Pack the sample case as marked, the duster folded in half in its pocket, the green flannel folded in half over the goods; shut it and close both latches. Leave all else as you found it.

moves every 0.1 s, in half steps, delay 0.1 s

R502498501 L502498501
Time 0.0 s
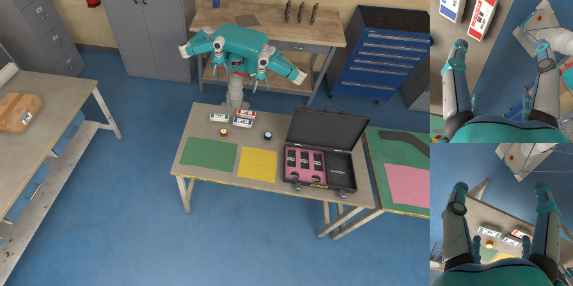C555 R507781612500600500589500454126t500427623i572500623m500572623r428500623e448759640 L577787576500600500411500546126t500573623i573500623m500427623r427500623e642766575

B504500506
L501496503 B514500520
B524501539
L501498496 B532502552
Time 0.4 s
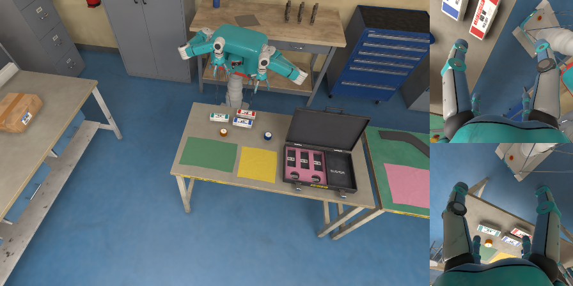C555 R508781605500600500591500459126t500427623i572500623m500572623r428500623e448759629 L580786573500600500409500541126t500573623i573500623m500427623r427500623e645766575

L504498498 B535503553
B531505542
B522506522
B510508496
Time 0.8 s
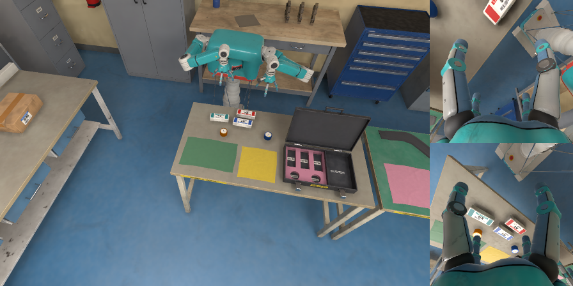C555 R516781588500600500597500474126t500427623i572500623m500572623r428500623e452759605 L592787568500600500403500526126t500573623i573500623m500427623r427500623e655766581

L497494505
hold
hold
R500498500
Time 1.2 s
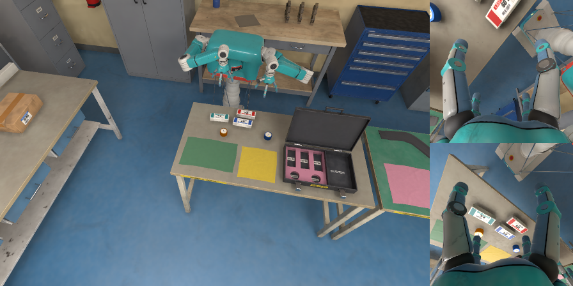C555 R514781587500600500596500472126t500427623i572500623m500572623r428500623e451759603 L590787566500600500404500528126t500573623i573500623m500427623r427500623e653766578

hold
hold
hold
L501498503
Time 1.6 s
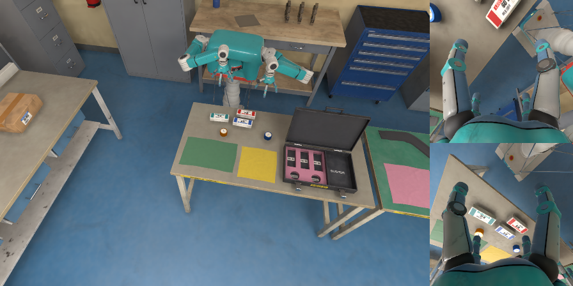C555 R514781587500600500596500472126t500427623i572500623m500572623r428500623e451759603 L590787566500600500404500528126t500573623i573500623m500427623r427500623e653766578

hold
R500498500t500504500i496500500m500496500r504500500 L499496502t500496500i496500500m500504500r504500500 B500500500
R498498489500506500500t500512500i488500500m500488500r512500500e495486504 L494496498500494500500t500488500i488500500m500512500r512500500e499500497
R495500472500516500500e493472507 L486496495500486500500t500488500i488500500m500512500r512500500e491486496
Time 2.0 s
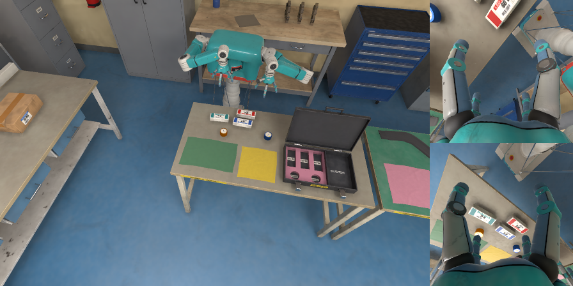C555 R514782586500600500595500470122t500432624i568500624m500568624r432500624e450758603 L589787565500600500404500526123t500568624i568500624m500432624r432500624e653766577

R494512455500524500500t500503501i497500501m500497501r503500501e493470507 L477500494500476500500t500497501i497500501m500503501r503500501e487478494
R495530441500530500500t500506501i489500502m500489502r511500502e495472507 L470506491500470500500t500494501i489500502m500511502r511500502e484478491
R491544428500530500500t500500499i498500499m500498499r502500499e501474506 L461516486500466500500t500501500i498500500m500502500r502500500e477476487
R487552423498530499500i499500499m500499499r501500499e507488500 L455526484499464502500t500500499i499500499m500501499r501500499e477478487
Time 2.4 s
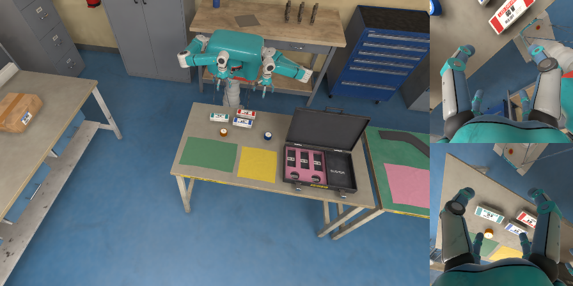C555 R512788573500600501587501451103t500440624i557500625m500557625r443500625e450752605 L583789563500600501400500505104t500560624i558500625m500442625r442500625e649761575

R489560427497530501500t500499499i505500498m500505498r495500498e515512493 L453536487497466501500t500500499i502500498m500498498r498500498e471482485
R492568434497528501500t500507501i491500501m500491501r509500501 L452544489498466499500t500494500i492500500m500508500r508500500e468496480
R494576438498526499500t500502500i500500499m500500499r500500499 L454552486500464500500t500498499i500500499m500500499r500500499e463514477
R496580439500526500500 L455558481499464502500
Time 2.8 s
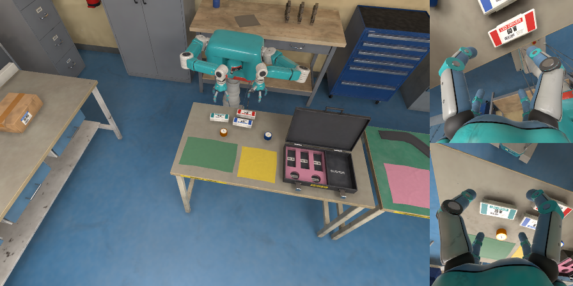C555 R510804558500600500575500434099t500443624i555500624m500555624r445500624e454757603 L572799559501600500402501478099t500558624i555500624m500445624r445500624e642760571

R499578448500524500500m500504499 L456562482499466502500
R501572460497520501500 L457564485500466500500t500501500
R500554471497512501500t500499500i501500500m500501500r499500500 L460560487500468500500
R498536482 L468554490499472502500
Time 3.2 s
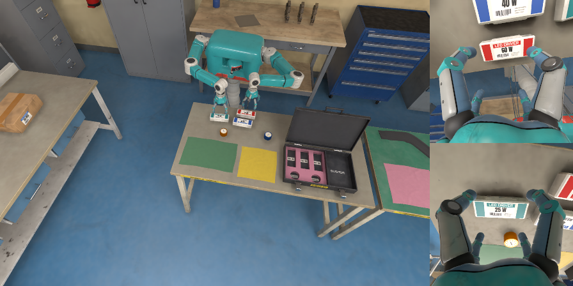C555 R510819549500600500565500424105t500441623i559500623m500559623r441500623e459765601 L564812556501600500410501457105t500560623i559500623m500441623r441500623e635766567

R500516493 L479546495499484502500
R500504500 L488534499
L494518501
hold
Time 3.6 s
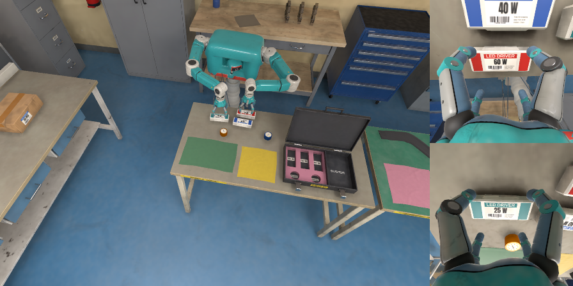C555 R510822547500600500564500423106t500440623i560500623m500559623r440500623e461768600 L559822554500600500415500448106t500560623i559500623m500441623r441500623e631772565

hold
hold
hold
hold
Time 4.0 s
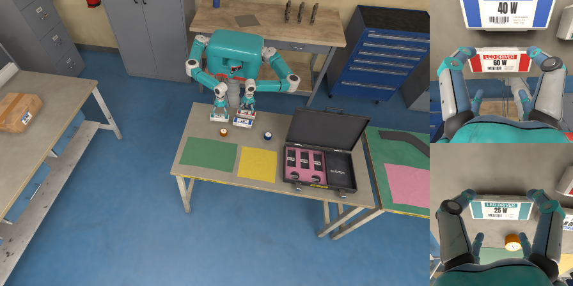C555 R510822547500600500564500423106t500440623i560500623m500559623r440500623e461768600 L559822554500600500415500448106t500560623i559500623m500441623r441500623e631772565

R501494503 L502494501
hold
R502494501
R502496501 L501496503
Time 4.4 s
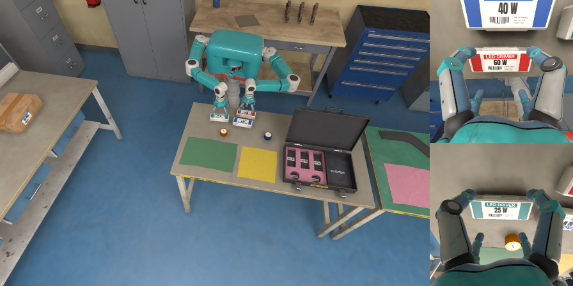C555 R510822547500600500564500423106t500440623i560500623m500559623r440500623e461768600 L559822554500600500415500448106t500560623i559500623m500441623r441500623e631772565

hold
R501500503 L501500503
R500512500500502500500 L501514498498498499500
R499528494500506500500 L501532496
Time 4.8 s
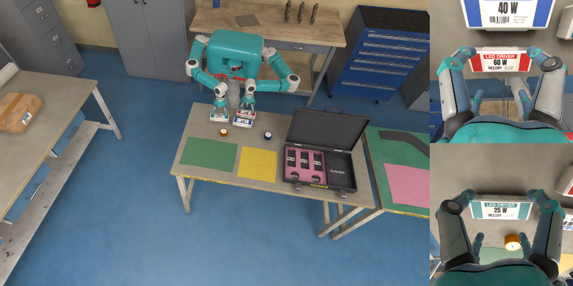C555 R510822547500600500564500423106t500440623i560500623m500559623r440500623e461768600 L560822554500600500415500448106t500560623i559500623m500441623r441500623e631772565

R499538494500506500500 L498542496
R501540496500504500500 L498544496
R501534498500502500500 L501538498500498500500
R499526502 L504530501
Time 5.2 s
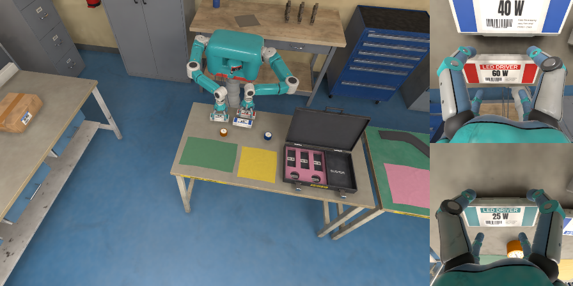C555 R510831545500600500561500421106t500440623i560500623m500559623r440500623e463772600 L559832553501600500415501447106t500560623i559500623m500441623r441500623e630777565

R499514502 L503514502
hold
hold
hold
Rt500509500i491500500m500491500r509500500 Lt500490500i491500500m500509500r509500500
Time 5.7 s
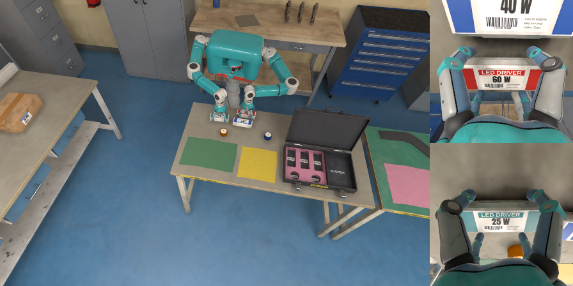C555 R510834545500600500561500421106t500440623i560500623m500559623r440500623e463775600 L560835553501600500416500446106t500560623i559500623m500441623r441500623e631779566

Rt500513500i487500500m500488500r513500500 Lt500486500i487500500m500513500r513500500
Ri488500500m500488500r512500500 Li487500500m500513500r513500500
Rt500507500i488500500m500488500r512500500 Li487500500m500513500r513500500
Ri488500500m500488500r512500500 Lt500497500i488500500m500512500r512500500
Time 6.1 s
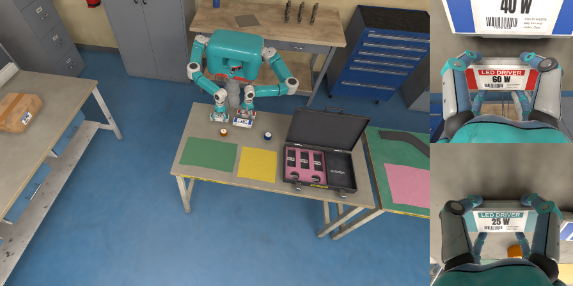C555 R510834545500600500561500421081t500453623i547500623m500547623r453500623e463775600 L560835553501600500416500446079t500547623i546500623m500454623r454500623e631779566

Rt500503500i488500500m500488500r499500500 Lt500497500i488500500m500512500r499500500
Rt500505500i501500500m500501500r496500500 Lt500503500i499500500m500501500r501500500
Rt500499500i494500499m500495499r506500499 Lt500499500i490500499m500510499r510500499
Rt500505500i484500497m500483497r519500497 L499498502t500491499i480500496m500520496r522500496
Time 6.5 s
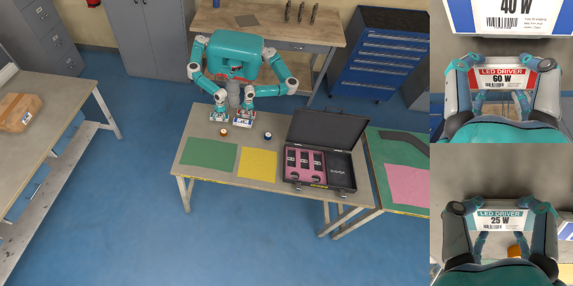C555 R510834545500600500561500421076t500455623i544500623m500544624r454500623e463775600 L560835553501600500416500446077t500547623i544500623m500456623r456500623e631779566

Rt500511499i473500494m500472493r529500494 Lt500485498i472500493m500528493r528500493
Rt500515498i472500493m500472493 Lr524500493
Rr523500495 Li472500493
R501484503m501474493 L499488502r523500494
R499464502m501474493 L499470502i473500493
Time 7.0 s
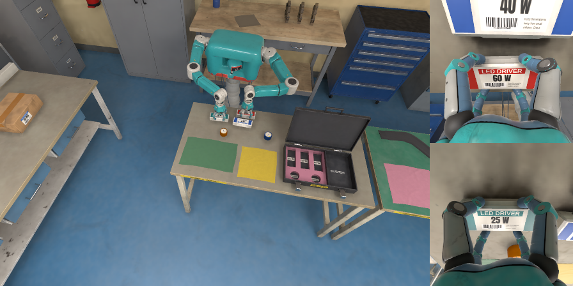C555 R509834545500600500561500421072t500456623i543500623m500541623r460500623e463774600 L560835553501600500416501446073t500545623i543500623m500459623r461500623e631779566

R497446505500496500500m501474493r523500494 L498448503
R495440511500488500500m501474493e484464501 L495432507
R489446516500478500500m502474493e475466505 L489420512
R481456521500468500500m502474493 L479410517
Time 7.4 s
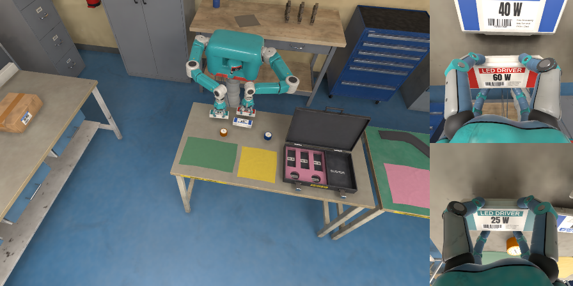C555 R509823547500600500566500425072t500456623i543500623m500541623r460500623e459768601 L559824554501600500416500446073t500545623i543500623m500459623r461500623e630772565

R477462526500462500500m502474493 L468410522
R476466527500462500500m503474493 L460416526m501525493
R478466529500462500500m503474493 L463430523m501525493
R474468531500462500500m503474493 L474448516m502525493
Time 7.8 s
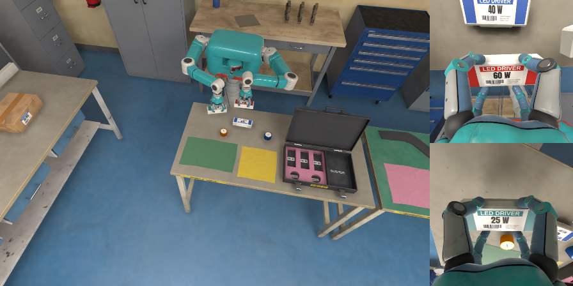C555 R504816552500600500584500446072t500456623i543500623m500541623r460500623e451764603 L551805558501600500416500446072t500545623i543500623m500459623r461500623e621763563

R474472531500462500500m503474493 L486468510m502525493
R474474531500464500500m504474493 Lm502525493
R470474533502464501500m504474493 Lm502525493
R467476533502462501500m504474493 L501496503m502525493
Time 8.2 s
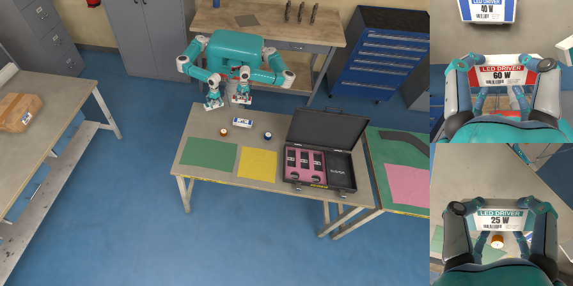C555 R497811558500600500596500472072t500456623i543500623m500541623r460500623e442762606 L549800560501600500416501446072t500545623i543500623m500459623r461500623e619762562

R468478536501462498500m504474493e460488519 Lm502525493
R471480536500462500500m505474493e461488522 Lm502525493e500494500
R473480535500462500500m505474493e464492521 Lm503525493
R473482535500462500500m505474492e466494521 Li473501493m503525493r522501494
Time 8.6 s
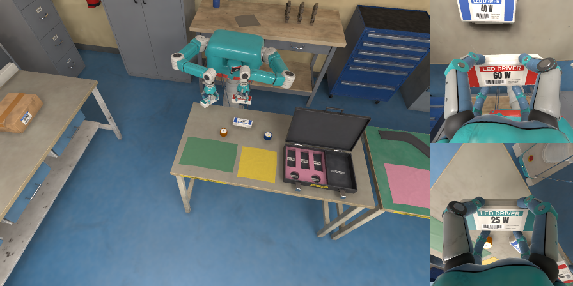C555 R491807565500600500600500501072t500456623i543500623m500541623r460500623e433760611 L549800560501600500416500446072t500545623i543500623m500459623r461500623e619761563

R473484532500464500500m505474492r522500494 Li473501493m503525493r522501494
R474484531500464500500m505474493 Li473501493m503525493r522501494
R475484529502462501500m505474493 Li473501493m503525493r522501494
R478482529502462501500m506474493 Li473501493m503525493r522501494
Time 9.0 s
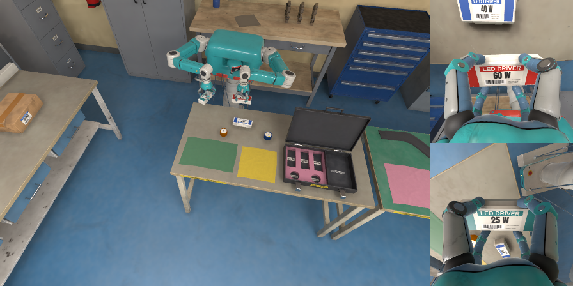C555 R485804571500600500597500526072t500456623i543500623m500541623r460500623e427759614 L549800560501600500416500446072t500545623i543500623m500459623r461500623e619761563

R479484527500464500500m506474493 Li473501493m504525493r522501494
R480486525500466500500m506474493r521500495 Li473501493m504525493r522501494
R481486524500472500500m506474493 Li473501493m504525493r522501494
R483484522500482500500m506474493 Li473501493m504525493r522501494
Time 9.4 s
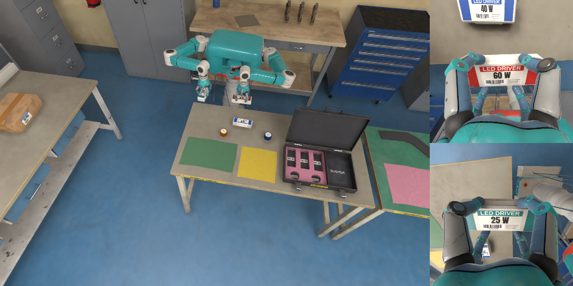C555 R480802577500600500586500551072t500456623i543500623m500541623r460500623e422759618 L549800560501600500416501446072t500545623i543500623m500459623r461500623e619761563

R488484518500492500500m506474493 Li473501493m504525493r522501494
Rt501513497m506474493 Li473501493m504525493r522501494
R501494503t501513497m507474493 Li473501493m504525493r522501494
Rm507474493r520500495 Li473501493m504525493r522501494
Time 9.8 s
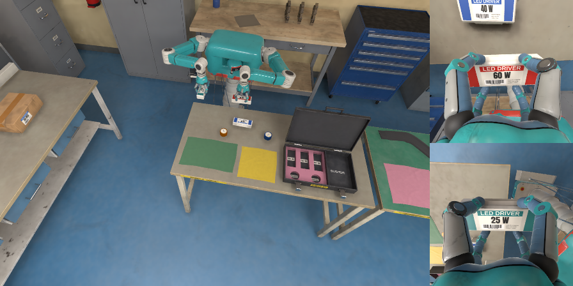C555 R477799580500600500581500559072t500456623i543500623m500541623r460500623e419758621 L549800560501600500416500446072t500545623i543500623m500459623r461500623e619761563

Rt501513498m507474493 Li473501493m505525493r522501494
Rt501513498m507474493 Li473501493m505524493r522501494 B500500499
Rt501513498m507474493 Li473501493m505524493r522501494 B500500495
Rt501513498m507474493 Li473501493m505524493r521501494 B499500489
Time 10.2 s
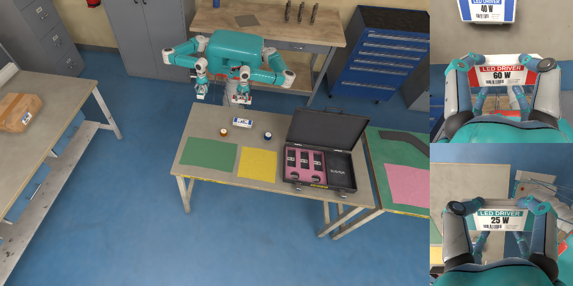C555 R478799580500600500581500558072t500456623i543500623m500541623r460500623e419758621 L549800560501600500416501446072t500545623i543500623m500459623r461500623e619761562

Rt501513498m507474493 Li473501493m505524493r521501494 B499500482
Rt501513498m507474493r519500496 Li473501493m505524493r521501494 B499499477
R499496502t501513498m508474493 L499496502i473501493m505524493r521501494 B498498472
Rt501513498m508474493 Li473501493m505524493r521501494 B498498467
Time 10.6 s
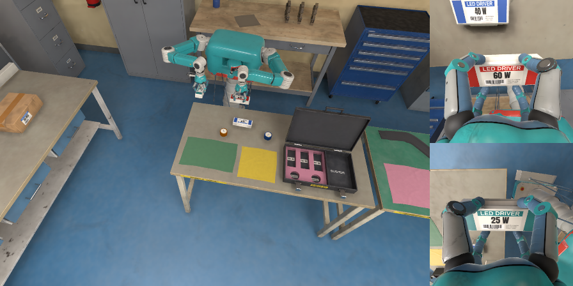C555 R474799583500600500584500555072t500456623i543500623m500541623r460500623e418758626 L544800560501600500413500450072t500545623i543500623m500460623r461500623e615761559

R499496504t501513498m508474493 Li473501493m505524493r521501494 B498496462
Rt501513498m508474493 Li473501493m505524493r521501495 B497495458
Rt501513498m508474493 Li473501493m505524493r521501495 B496493453
Rt501513498m508474493r518500496 Li473501493m505524493r521501495 B497492447
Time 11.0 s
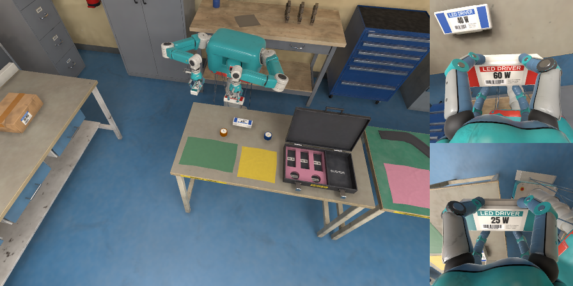C555 R466800593500600500590500544072t500456623i543500623m500541623r460500623e415758645 L532800561501600500408501461072t500545623i543500623m500460623r461500623e601761551

Rt501513498m508474493 Li473501493m506524493r521501495 B497490441
R497496501t501513498m508474493 L497496501i473501493m506524493r520502495 B496488438
Rt501513498m509474493 Li473502493m506524493r520502495 B496487432
Rt501513498m509474493 L501494503499502502500i473502493m506524493r520502495 B497484425
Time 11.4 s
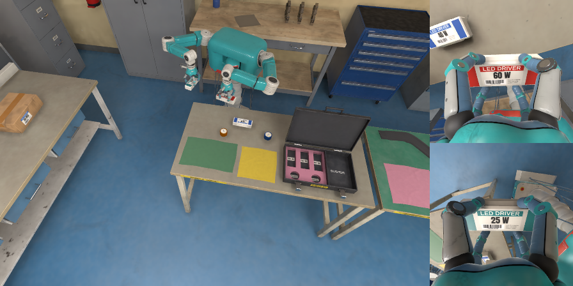C555 R457800607500600500596500529072t500456623i543500623m500541623r460500623e415758668 L517800565501600500403501477072t500545623i543500623m500460623r461500623e582761544

R499496502t501513498m509474493 Li473502493m506524493r520502495 B498482421
R499498502t501513498m509475493r517500496 L499496502500500500500t501486498i473502493m506524493r520502495 B499480419
Rt501513498m509475493 Li473502493m506524493r520502495 B499478419
Rt501513498m509475493 Li473502493m506524493r520502495 B499475420
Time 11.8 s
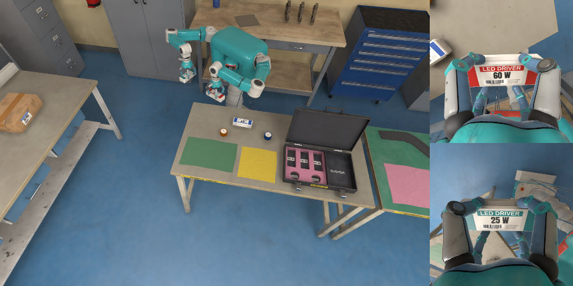C555 R447800629500600500600500507072t500456623i542500623m500541623r459500623e420758698 L496800574500600499400500500072t500545623i543500623m500460623r461500623e554761538

Rt501513498m509474493 L500496500t501486498i473502493m506524493r520502495 B498472420
Rt501513498m509474493 Lt501486498i473502493m506524493r520502495 B497469420
R502494501t501513498m509475493 Lt501486498i473502493m506524493r520502495 B497466418
Rt501513498m509475493 L502496501t501486498i473502493m506524493r519502495 B497463415
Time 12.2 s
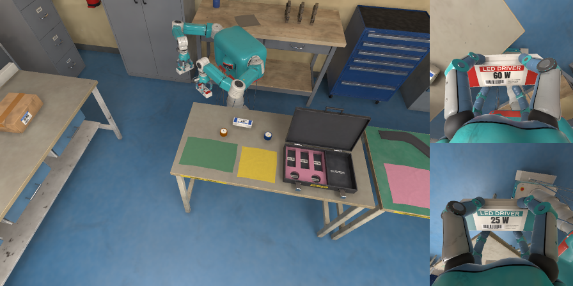C555 R442800652500600500598500483072t500456623i542500623m500541623r459500623e432758727 L476800587500600499403500524072t500545623i543500623m500460623r461500623e522761539

Rt501513498m509475493 Lt501486498i473502493m506524493r519502495 B497460418
Rt501513498m509475493 Lt501486498i473502493m506524493r519502495 B496457420
R502496501t501513498m509475493 Lt501486498i473502493m507524493r519502495 B496453425
Rt501513498m509475493 Lt501486498i473502493m507524493r519502495 B496450427
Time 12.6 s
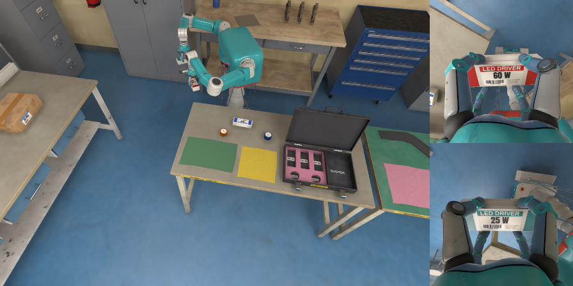C555 R441800679500600500590500457072t500456623i542500623m500541623r459500623e452758752 L457800607500600499413500549072t500545623i543500623m500460623r461500623e490761547

Rt501513498m509475493 L502496501t501486498i473502493m507524493r519502495 B496447424
Rt501513498m509475493 Lt501486498i473502493m507524493r519502495 B496444431
Rt501513498m509475493 Lt501486498i473502493m507524493r519502495 B496440441
R501494498t501513498m509475493 Lt501486498i473502493m507523493r519502495 B496437446
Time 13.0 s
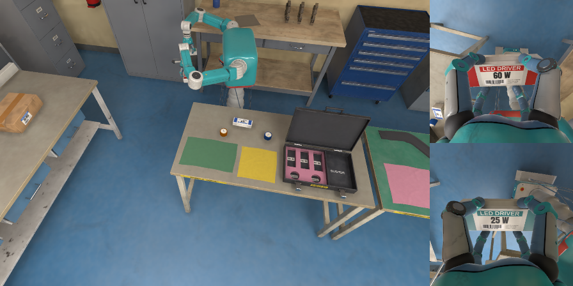C555 R447800705500600500575500434072t500456623i542500623m500541623r459500623e477758773 L443800632500600499429500571072t500545623i543500623m500460623r461500623e459761565

Rt501513498m509475493 Lt501486498i473502493m507523493r519502495 B495433448
Rt501513498m509475493 Lt501486498i473502493m507523493r518502495 B495431450
Rt501513498m509475493 Lt501486498i473502493m507523494r518502496 B495428452
Rt501513498m509475493 Lt501486498i473502493m507523494r518502496 B495425456
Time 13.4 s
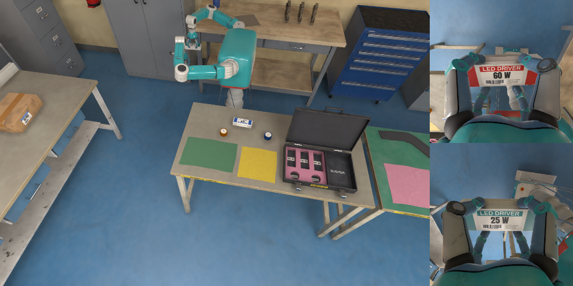C555 R457800725500600500559500419072t500456623i542500623m500541623r459500623e499758783 L437800653500600500446500584072t500545623i543500623m500459623r461500623e439761584

Rt501513498m509475493 Lt501486498i473502493m507523494r518502496 B494423451
Rt501513498m509475493 Lt501486498i473502493m507523494r518502496 B494423426
Rt501513498m509475493r517499496 L508494506t501486498i473502493m507523494r518502496 B498421418
Rt501513498m509475493r517499496 Lt501486498i473502493m508523494r518502496 B502420426
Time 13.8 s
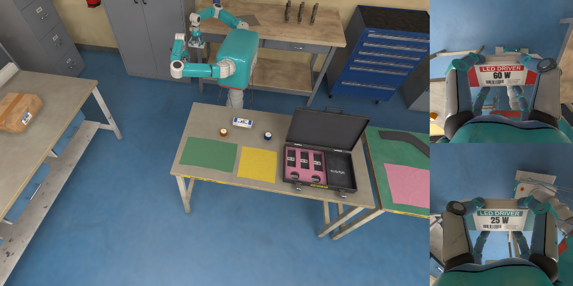C555 R467799733500600501549500413072t500456623i542500623m500541623r459500623e519758788 L438800664499600500457500590072t500545623i543500623m500459623r461500623e429761599

Rt501513498m509475493r517499496 Lt501486498i473502493m508523494r518502496 B507419452
Rt501513498m509475493r517499496 Lt501486498i473502493m508523494r518502496 B508416480
Rt501513498m509475493r517499496 L498494492t501486498i473502493m508523494r518502496 B506414490
Rt501513498m509475493r517499496 Lt501486498i473502493m508523494r518502496 B505413493
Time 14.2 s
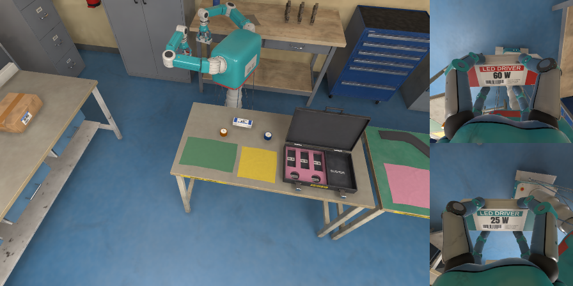C555 R479800748501600500531500405072t500456623i542500623m500541623r459500623e537758791 L437801687500600500476500597072t500545623i543500623m500459623r461500623e418761620

Rt501513498m509475493r517499496 Lt501486498i473502493m508523494r518502496 B505412497
R499496497t501513498m509475493r517499496 Lt501486498i473502493m508523494r517502496 B504411502
Rt501513498m509475493r517499496 Lt501486498i473502493m508523494r517502496 B504410507
Rt501513498m509475493r517499496 Lt501486498i473502493m508523494r517502496 B502410499
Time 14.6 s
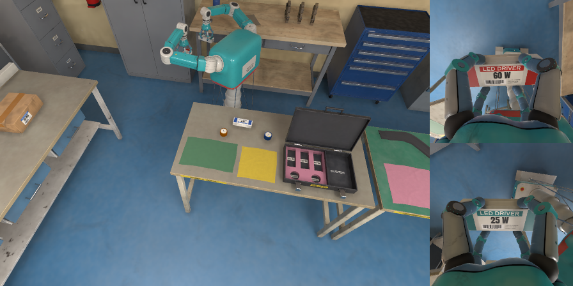C555 R479800750500600500529500404072t500456623i542500623m500541623r459500623e535758791 L437800689499600499477500597072t500545623i543500623m500459623r461500623e418761619

Rt501513498m509475493r517499496 Lt501486498i473502493m508523494r517502496
Rt501513498m509475493r517499496 Lt501486498i473502493m508523494r517502496 B504413476
Rt501513498m509475493r517499496 Lt501486498i473502493m508523494r517502496 B511412493
Rt501513498m509475493r517499496 Lt501486498i473502493m508523494r517502496 B519411528
